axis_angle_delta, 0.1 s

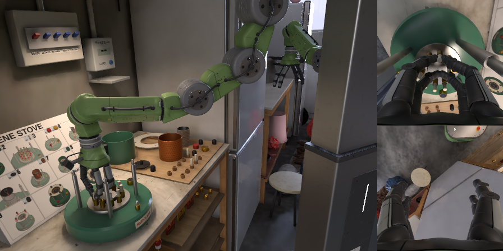R 465 -295 271, 0 0 -100, 0 100 0, 126, tips 18 -74 147, 18 74 147, -18 74 147, -18 -74 147. L 179 697 97, 0 0 -100, 88 48 0, 3, tips 18 8 146, 18 -11 147, -18 -5 145, -18 5 145. Base. Camera -591 726 542, 87 -37 -33, -41 -91 -4

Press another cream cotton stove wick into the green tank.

right position: 0.0 0.0 0.0
left position: 0.0 0.0 -0.3; gripper: 0.0; thumb: 0.0 -2.3 -1.3; index: 0.0 3.4 -2.1; middle: 0.0 3.0 -2.0; ring: 0.0 -2.9 -1.9
base: 0.0 0.0 0.0
